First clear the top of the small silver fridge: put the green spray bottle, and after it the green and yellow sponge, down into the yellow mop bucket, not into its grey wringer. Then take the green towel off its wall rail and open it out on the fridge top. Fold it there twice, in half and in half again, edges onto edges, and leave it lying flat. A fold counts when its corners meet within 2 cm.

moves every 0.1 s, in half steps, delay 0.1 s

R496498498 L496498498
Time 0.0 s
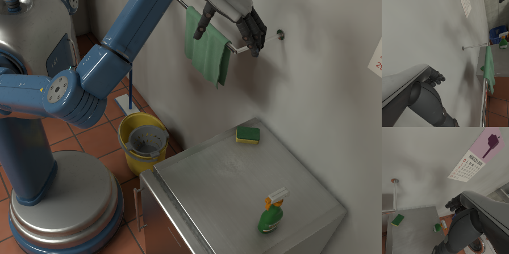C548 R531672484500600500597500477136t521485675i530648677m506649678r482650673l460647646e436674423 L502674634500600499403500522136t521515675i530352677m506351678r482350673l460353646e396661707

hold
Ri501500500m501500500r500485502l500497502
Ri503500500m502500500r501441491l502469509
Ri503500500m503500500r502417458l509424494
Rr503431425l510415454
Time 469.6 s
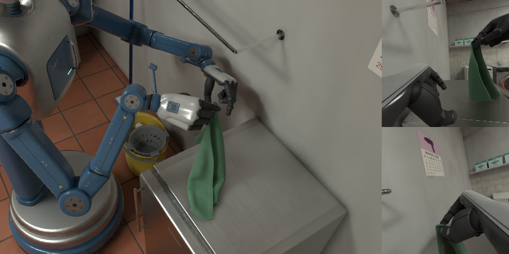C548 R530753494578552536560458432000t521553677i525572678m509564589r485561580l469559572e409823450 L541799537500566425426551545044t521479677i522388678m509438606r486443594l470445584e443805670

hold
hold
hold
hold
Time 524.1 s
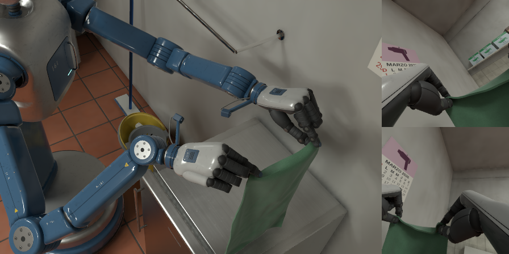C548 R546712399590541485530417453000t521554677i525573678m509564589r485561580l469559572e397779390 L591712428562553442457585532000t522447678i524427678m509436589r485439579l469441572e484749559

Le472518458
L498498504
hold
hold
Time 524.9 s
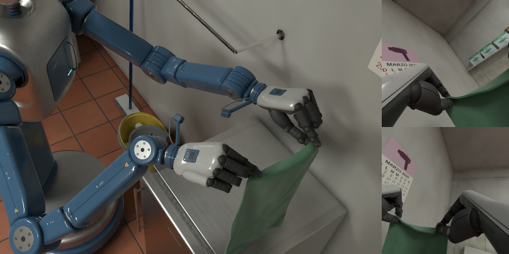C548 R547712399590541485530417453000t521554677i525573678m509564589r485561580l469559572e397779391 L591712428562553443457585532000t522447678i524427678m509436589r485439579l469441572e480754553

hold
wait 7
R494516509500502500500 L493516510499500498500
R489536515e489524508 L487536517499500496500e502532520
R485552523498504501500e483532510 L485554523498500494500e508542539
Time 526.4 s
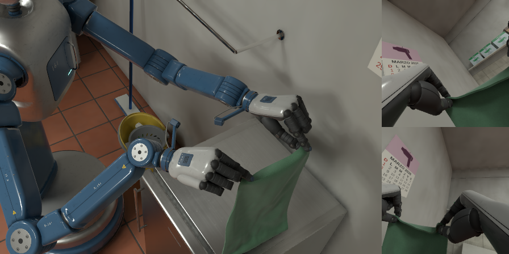C548 R543725404589542483530417453000t521554677i525573678m509564589r485561580l469559572e392786393 L587724433565550442461587530000t522447678i524427678m509436589r485439579l469441572e481766565

R460566561502502503500 L457566560499504498500e506554587
R460566564 L458570562499504498500e493562576
R458568562501502504500 L457570560
R458568562 L457570560500504500500
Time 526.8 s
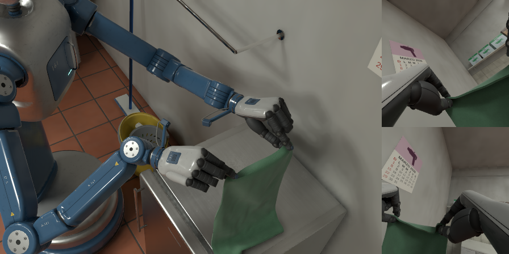C548 R535738416589543483530418451000t521554677i525573678m509564589r485561580l469559572e385796397 L579738445565548441463588529000t522447678i524427678m509436589r485439579l469441572e481780582

R458568562502502503500 L457568560500506500500
R461568565e472546533 L462568564501506502500
R462568567e473544532 L464566566502506506500
R463566569500500503500 L466564569504508509500
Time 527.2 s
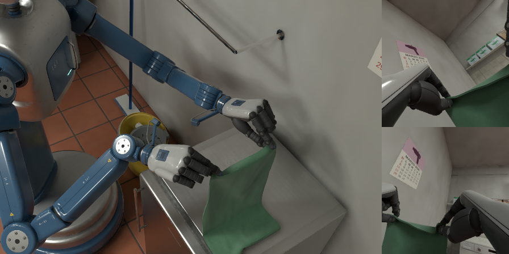C548 R526752428588544482531419450000t521554677i525573678m509564589r485561580l469559572e379806403 L571752457564547439464588530000t522447678i524427678m509436589r485439579l469441572e476794596

R464566570 L466562569505510511500
R467564571 L467560571508510511500
R467564571e474544549 L467560571507510513500
R469564569e474540546 L469560569507512513500
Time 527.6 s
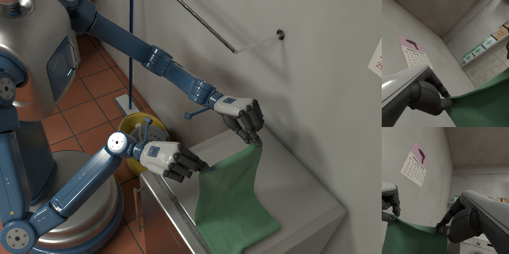C548 R519766441588545482531419450000t521554677i525573678m509564589r485561580l469559572e373816412 L564766470558553438460585535000t522447678i524427678m509436589r485439579l469441572e473799614

R468560565e473538544 L471558565507512513500
R474550553e478532538 L475546555507508510500
R482534540e485522528 L481532538505506506500
R491518521e496510515 L488516521
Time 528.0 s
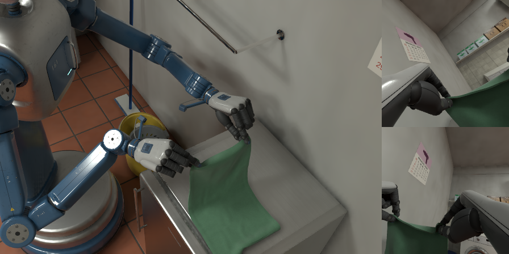C548 R513777454588545482531419451000t521554677i525573678m509564589r485561580l469559572e366824420 L558778483550559437456580541000t522447678i524427678m509436589r485439579l469441572e471798632

R496506508e501502504
L498500501501502502500
hold
hold
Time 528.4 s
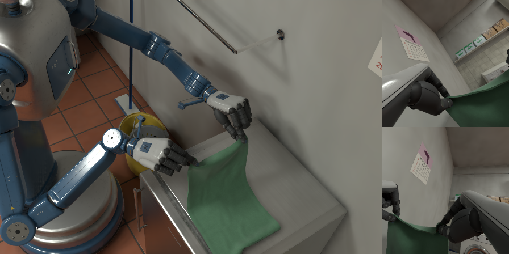C548 R512780456588545482531419451000t521554677i525573678m509564589r485561580l469559572e365825422 L557780485548560436456579542000t522447678i524427678m509436589r485439579l469441572e471797636

hold
hold
L500496503
hold
hold
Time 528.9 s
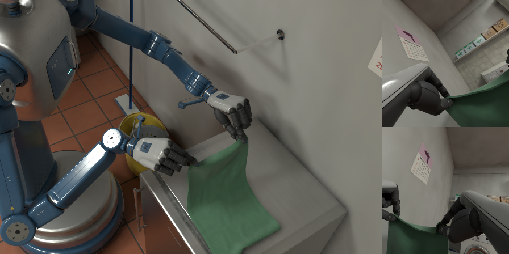C548 R512780456587545482532419451000t521554677i525573678m509564589r485561580l469559572e365825422 L557780485547561436456579542000t522447678i524427678m509436589r485439579l469441572e471796636

L497496502
hold
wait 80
Le500504493
Le491518484
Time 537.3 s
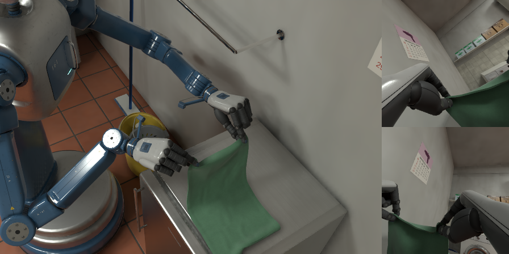C548 R512780456587545482532419450000t521554677i525573678m509564589r485561580l469559572e365825422 L557780486547561436456579542000t522447678i524427678m509436589r485439579l469441572e471796636

Le481534474
Le474542467
Le472546461
Le470546458
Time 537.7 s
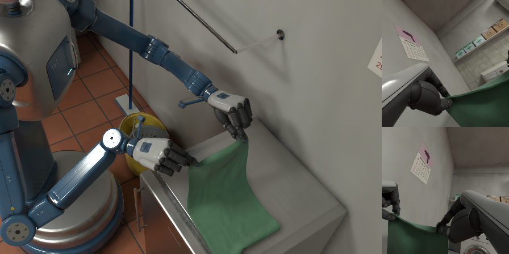C548 R512780456587545482532419450000t521554677i525573678m509564589r485561580l469559572e365825422 L557780486547561436456579543000t522447678i524427678m509436589r485439579l469441572e468801633

L497500500e467546455
Le465544451
Le464544447
Le463542443
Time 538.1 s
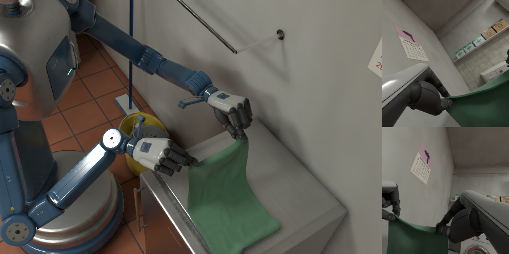C548 R512780456587545482532419450000t521554677i525573678m509564589r485561580l469559572e365825422 L557780485547561436456579543000t522447678i524427678m509436589r485439579l469441572e461810625

Le461540439
Le460538435
Le460536430
Le457532427
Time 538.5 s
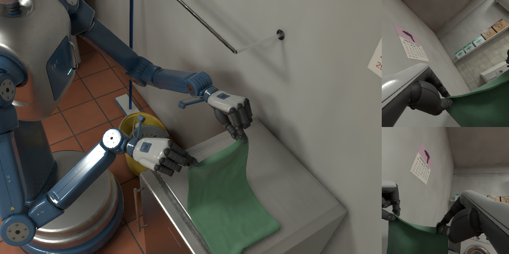C548 R512780456587545482532419450000t521554677i525573678m509564589r485561580l469559572e365825422 L557780485547561436456579542000t522447678i524427678m509436589r485439579l469441572e454819613

Le457526423
L497498502e456522418
Le465516431
R498498504
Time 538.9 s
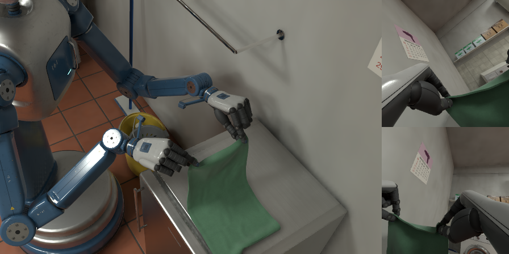C548 R512780456587545482532419450000t521554677i525573678m509564589r485561580l469559572e365825422 L557780485547561436456579542000t522447678i524427678m509436589r485439579l469441572e444825599

hold
hold
L498498504501500502500
hold
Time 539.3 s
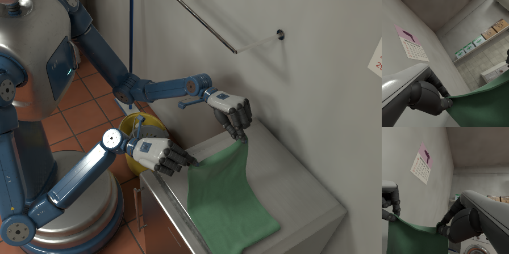C548 R512780456587545482532419450000t521554677i525573678m509564589r485561580l469559572e365825422 L557780486548561436456579542000t522447678i524427678m509436589r485439579l469441572e442826594

L498496501
hold
hold
hold
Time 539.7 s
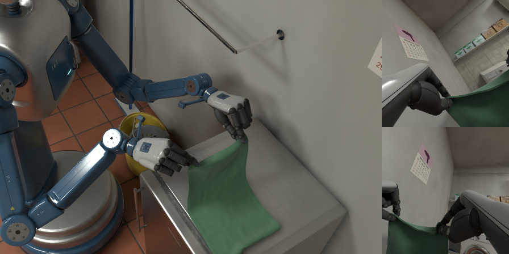C548 R512780456587545482532419450000t521554677i525573678m509564589r485561580l469559572e365825422 L557780485547561436455579543000t522447678i524427678m509436589r485439579l469441572e442826594

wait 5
R489512515 L490512517500502500500e506500535
R479530530 L481528531501506502500e512500578
R470546547 L472546547502508503500e519496619
R467554553 L467552553504512505500e517490626
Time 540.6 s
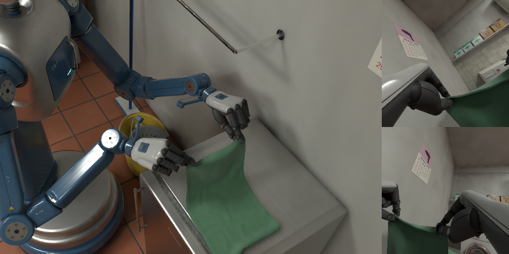C548 R510783459587545483532419450000t521554677i525573678m509564589r485561580l469559572e363826424 L555783488546562436455578544000t522447678i524427678m509436589r485439579l469441572e442826601

R465560557 L465560557505512506500e504492615
R464560556 L464558556505514506500e494492601
R461560555 L462558557504514505500e489492597
R462558557 L463556559502512503500e486490597
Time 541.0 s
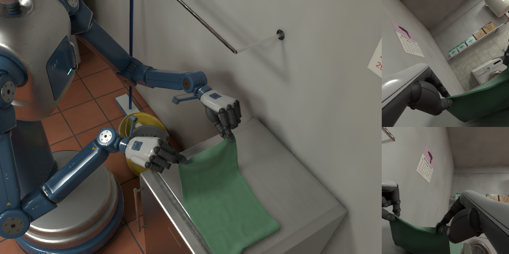C548 R502797471588545482532419451000t521554677i525573678m509564589r485561580l469559572e355832432 L547796500539566435457575550000t522447678i524427678m509436589r485439579l469441572e442826624

R463556559 L462558560501512502500e480488596
R462554560 L462554560500510503500e479484594
R461554558 L462554560500510503500e479478594
R461552555 L462552557498510501500e473484579
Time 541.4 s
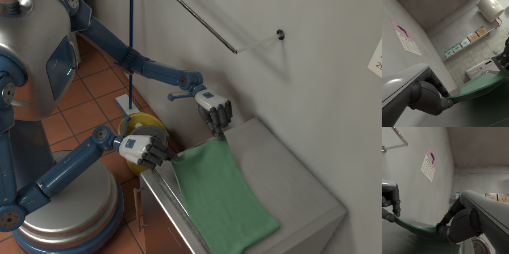C548 R495808483588545482531419451000t521554677i525573678m509564589r485561580l469559572e347835440 L540808512534567433459574553000t522447678i524427678m509436589r485439579l469441572e437825642

R468542548 L467542551497510500500e473488562
R475530540 L470532541497508500500e477488551
R479524535500502503500 L476522535496506498500
R479520532500504503500 L476520532495506496500
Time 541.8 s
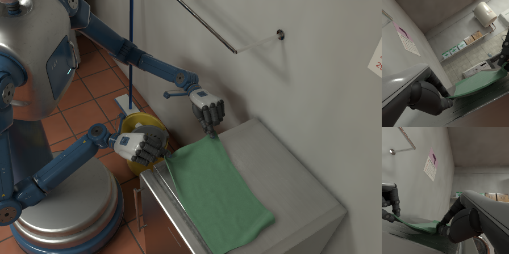C548 R489816492588545482531419451000t521554677i525573678m509564589r485561580l469559572e341837446 L534816521531565431462575554000t522447678i524427678m509436589r485439579l469441572e431822656

R478518531 L478518531495506496500
R480514527500502503500 L480516527493504497500
R489508515 L487508517
hold
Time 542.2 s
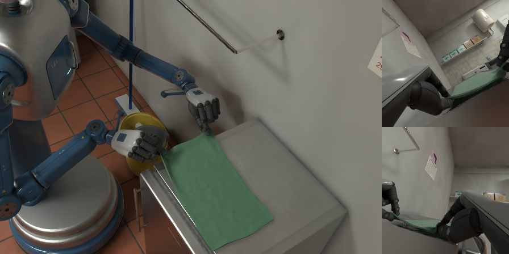C548 R485820499586546480532419450000t521554677i525573678m509564589r485561580l469559572e338839453 L529820528531561427466578552000t522447678i524427678m509436589r485439579l469441572e425822662

R499500498
hold
R497498500
hold
L497498500
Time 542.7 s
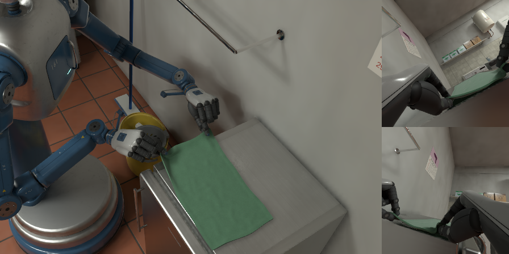C548 R485821499586547480532419451000t521554677i525573678m509564589r485561580l469559572e338839453 L529820528530561427466578552000t522447678i524427678m509436589r485439579l469441572e424823662

R498498497
hold
L498498497
R497498500
hold
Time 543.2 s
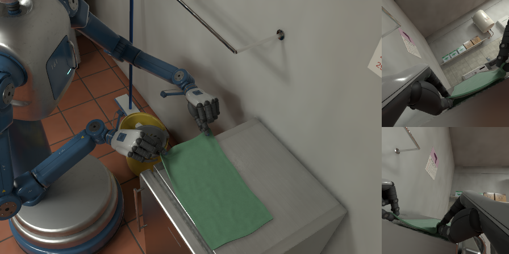C548 R485821499586547480532419451000t521554677i525573678m509564589r485561580l469559572e338839453 L529821528530561427466578552000t522447678i524427678m509436589r485439579l469441572e423823662

hold
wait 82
R494502502 L495502504
R492508506 L493508507
R490512507 L491512509
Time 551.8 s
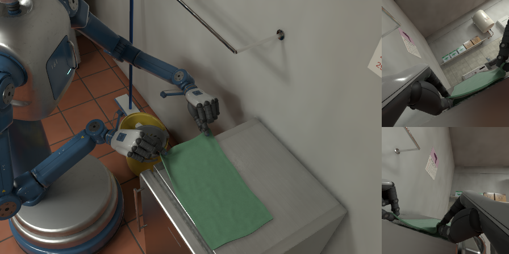C548 R484821499586547480532419451000t521554677i525573678m509564589r485561580l469559572e337839453 L529821528530561427466578552000t522447678i524427678m509436589r485439579l469441572e423823662

R490512507 L491510509
R490510507 L490510507
R490508507 L492510506
R492504503
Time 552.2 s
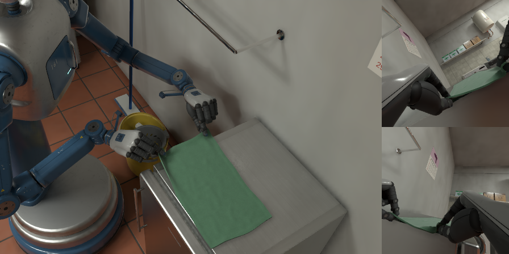C548 R483824501586546480532419451000t521554677i525573678m509564589r485561580l469559572e336839454 L528824530530561427466578552000t522447678i524427678m509436589r485439579l469441572e420824663

L497502502
hold
L497498500
L499496498
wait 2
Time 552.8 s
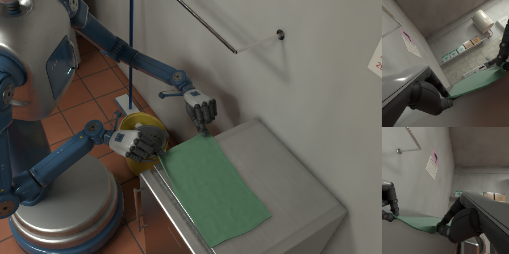C548 R482824501586547480532419451000t521554677i525573678m509564589r485561580l469559572e335839454 L527825530530561427466578552000t522447678i524427678m509436589r485439579l469441572e419824663

L499498498
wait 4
R500500497497504502500t503525491i503476490m500499502l500500501e512504506 L500498497496504498500t502473490i504524490m500500501r500500501l500500501
R502500496495510506500t502504497i499503500m500498507r500498505l501499502 L501498494492508496500t501494496i501501498m500502507r501503504l500500504
R504498495494512509500t500481500i496523501m500501510r501495508l501498506 L503498493490508497500t499518499i497478501m500499510r500501507l501503509
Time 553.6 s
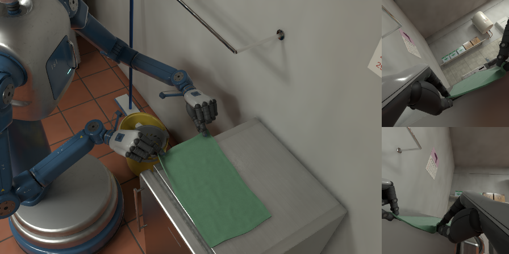C548 R482824500585547478532419451000t522553677i526573679m509564590r485561580l468559573e336839455 L528824530530560426467580551000t524447678i526427679m509436590r485439580l468441573e419825662

R504498495494512509500t500474500i495533500m500499513r500498507l501497510 L501496494490508497500t498527500i495468500m500501513r500502508l501503510
R504500495495510506500t500472501i497530499m500497507r500499504 L501498494493506497500t499529500i496466500m500503507
R505502496496508505500t500487500i499515499m500498506r500500503l501499506 L500500493496504498500t500514500i499484499m500502506r500500503l501501504
R505504496496506505500r500500503 L501504494t500504500i500496499r500500503
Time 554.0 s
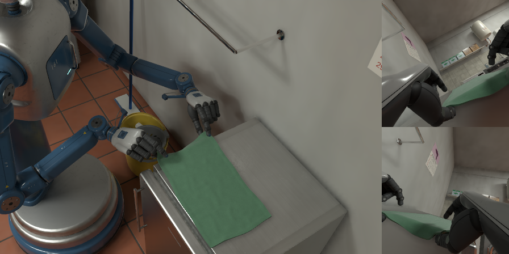C548 R483825499580551469533419452035t521527677i521606678m509561603r486557588l469556583e338841461 L528824529527555421472583548037t522474677i521393679m509439603r486442589l469444583e417830654

R505504496496504505500r500500503 L503504493t500499500r500500503
R505504496498504504500r500500503 L503504493i500501500
R505504496497504502500i500499500r500500503 L500504493r500501502
R506506498497504502500r500500502 L500506493
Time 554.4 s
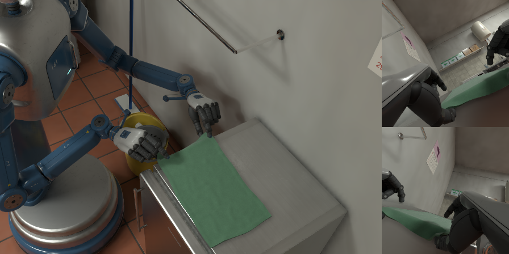C548 R485826498578553466534419452038t521525677i521608678m509561605r486557592l470556585e340842464 L529826527527555421472583548037t522474676i522392678m509438605r486442592l470445585e417830652

R506506498498504504500 L501506494
R508504497498504504500 L503504493r500500501
R506504495498504504500 L501502494499500498500e504502492
R505504496497504502500 L500504493
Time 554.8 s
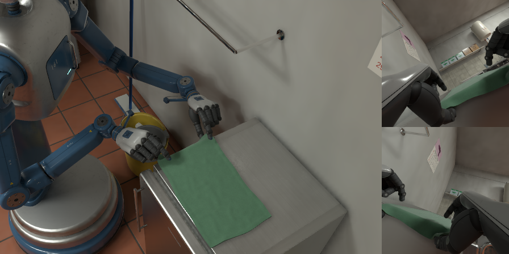C548 R486827498575554462534419453038t521525677i521607678m509561606r486557594l470556585e341843466 L530827526527555421472583548037t522474676i521392678m509438605r486443594l470445585e417831650

R505506496497504502500 L500504493
hold
hold
hold
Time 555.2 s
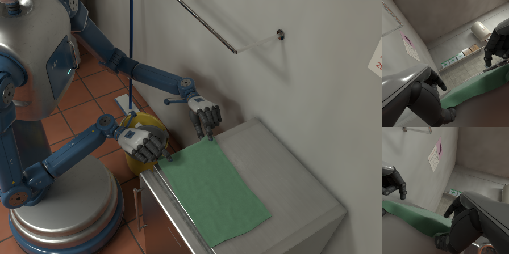C548 R487829497574554460535418454038t521525677i521607678m509561606r486557594l470556585e343843468 L530828525527554420472584547037t522474676i521392678m509438605r486443594l470445585e418831649

hold
L499500498
hold
R499500498
L497496500
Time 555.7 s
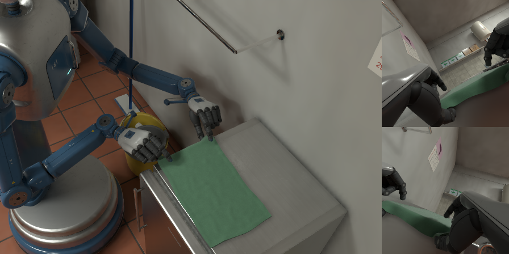C548 R487829497574554460535419454038t521525677i521607678m509561606r486557594l470556585e343843468 L530828525527554420472584547037t522474676i521392678m509438605r486443594l470445585e418832649

hold
hold
hold
R494492499501500502500 L499496496501500502500
R493488500 L503494493500498503500
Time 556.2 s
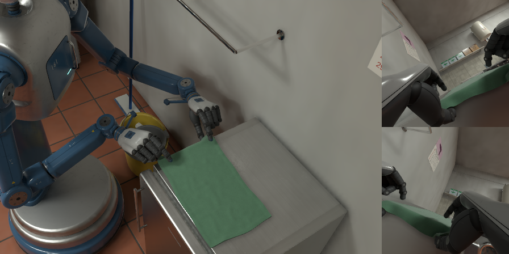C548 R487829497574554460535419454038t521525677i521607678m509561606r486557594l470556585e343843468 L530828525527554420472584547037t522474676i521392678m509438605r486443594l470445585e418831649

R491486501 L503490493
R490486503498502501500 L498488497
R490484503 L497484500
R490484503 L497482502
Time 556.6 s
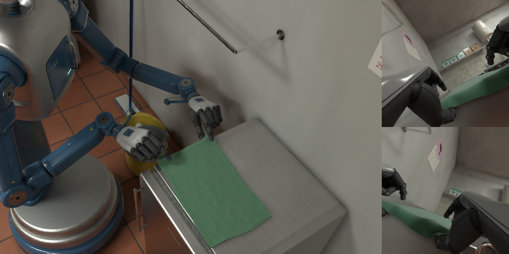C548 R486826498573555459536419453038t521525677i521607678m509561606r486557594l470556585e342843469 L530826524527554420471583547037t522474676i521392678m509438605r486443594l470445585e419831649

R490484503 L497482502
R490484503 L495482504
R491484501 L495484504
R492484499e504500495 L497482502
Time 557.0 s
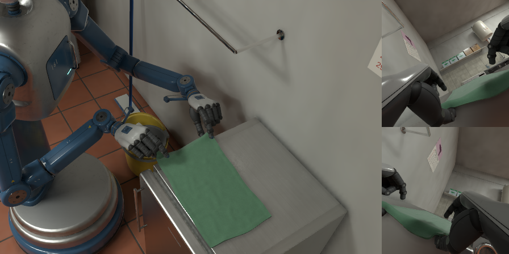C548 R484824498573555459536419453038t521525677i521607678m509561606r486557594l470556585e342843470 L530824525527554420471583547037t522474676i521392678m509438605r486443594l470445585e419830651

R492486499 L497482502
R493486500 L496482501
L496488501
hold
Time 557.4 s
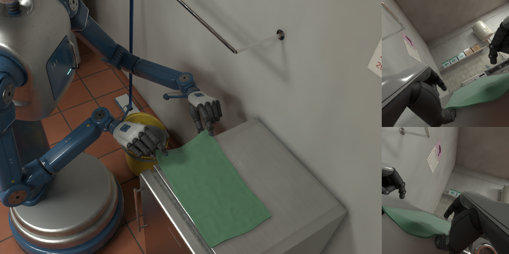C548 R483821499573555459535419453038t521525677i521607678m509561606r486557594l470556585e342843470 L530820526527554420471583547037t522474676i521392678m509438605r486443594l470445585e420829653

hold
L499498498
hold
Lt500498500i500502500
L497498500t500495500i500505500
L497500502i500505500
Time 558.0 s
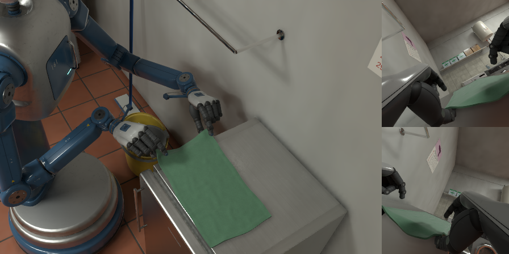C548 R483821499573555459535419453038t521525677i521607678m509561606r486557594l470556585e342843470 L530820526527554420471583547036t522473676i522394678m509438605r486443594l470445585e420829653

L497502502t500496500i500505500
L497502502t500496500i500505500
L496502501i500505500
L496502501t500496500i500505500
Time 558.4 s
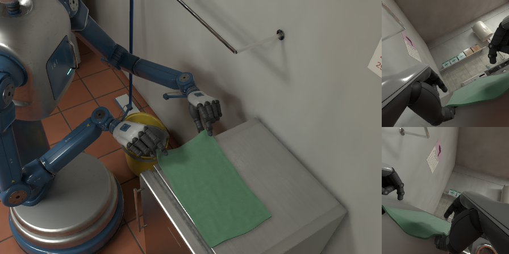C548 R483821499573555459535419453038t521525677i521607678m509561606r486557594l470556585e342843470 L529821526527554420471583547027t522468676i522400678m509438605r486443594l470445585e420829653

L496504501t500496500i500505500
L497504502t500496500i500505500
L496502501t499496500i499505500
L496500501t500496500i500506500
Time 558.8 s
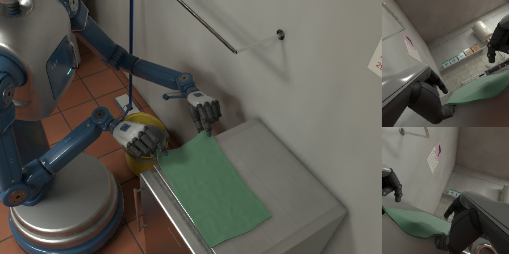C548 R483821499573555459535419453038t521525677i521607678m509561606r486557594l470556585e342843470 L529822527527554420471583547020t522463677i522406678m509438605r486443594l470445585e419829653

L496502501t500496500i500506500
L497502502t500496500i500506500
L496502501t500496500i500506500
L496502501t500496500i501506500
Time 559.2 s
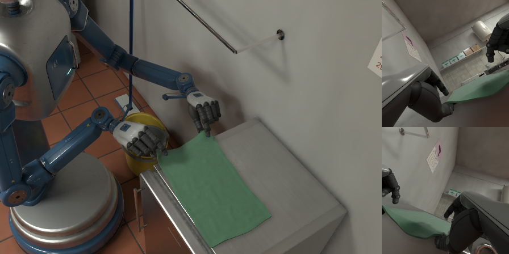C548 R483821499573555459535419453038t521525677i521607678m509561606r486557594l470556585e342843470 L529823527527554420471583547011t522458677i522413679m509438605r486443594l470445585e418830653

L496502501t500496500i501507500
L497502502t500496500i501506500
L496502501t500496500i501506500
L496502501t500495500i501507500
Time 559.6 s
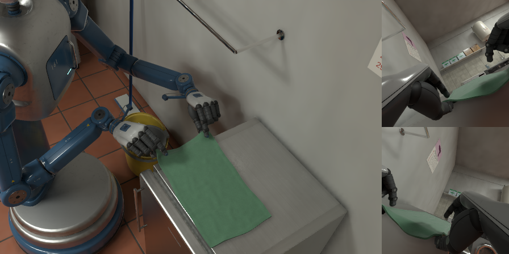C548 R483821499573555459535419453038t521525677i521607678m509561606r486557594l470556585e342843470 L528824528527554420471583547003t522453677i523421679m509438605r486443594l470445585e417830653

L496502501t499495500i500507499
L497502502t499495500i500507499
L497502502t500495500
L497502502t500494500
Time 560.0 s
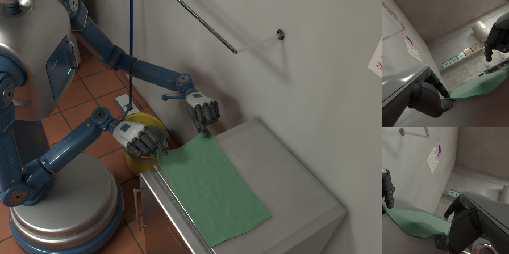C548 R483821499573555459535419453038t521525677i521607678m509561606r486557594l470556585e342843470 L528825528527554420471583547000t521449677i523426679m509438605r486443594l470445585e416830653

Lt500493498i501507498
Lt501483494i503518494m500500496r500500497l500499497
Lt503473490i505528489m500501495r500500496l501500496
Lt503469488i506530486r500500496l501499496
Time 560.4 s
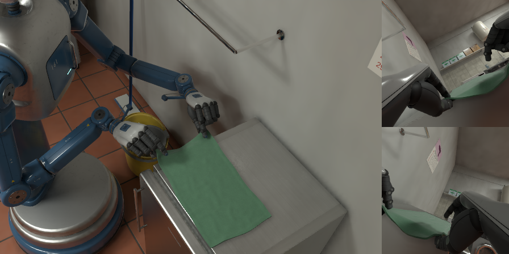C548 R483821499573555459535419453038t521525677i521607678m509561606r486557594l470556585e342843470 L528825529527554420471583547000t521449677i524427678m509438603r486443592l470444583e416831653

Lm500500495r500500496l501499496
Lm500500495r500500496
Lm500500496r500499496l501499497
Lm500500496r500499496l500499497
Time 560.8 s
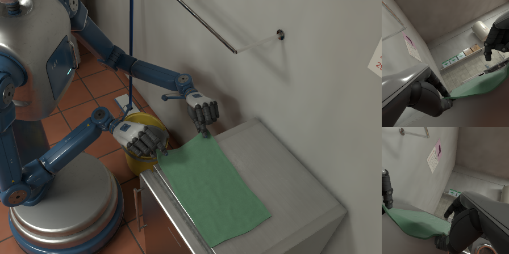C548 R483821499573555459535419453038t521525677i521607678m509561606r486557594l470556585e342843470 L528825529527554420471583547000t522448677i524427678m509439597r486443587l470443578e416831653

Lm500500496r500499496l500499497
Lm500500496r499499496l500499497
Lm500499497r499499497l500499497
Lm500499497r500499497
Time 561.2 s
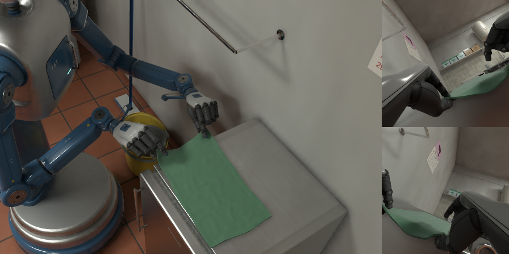C548 R483821499573555459535419453038t521525677i521607678m509561606r486557594l470556585e342843470 L528825529527554420471583547000t522448677i524427678m509439592r486441582l469442574e416831653

Lm500498498r500498498
Lm500498498
Lr499498499
hold
R497500500
R497510500
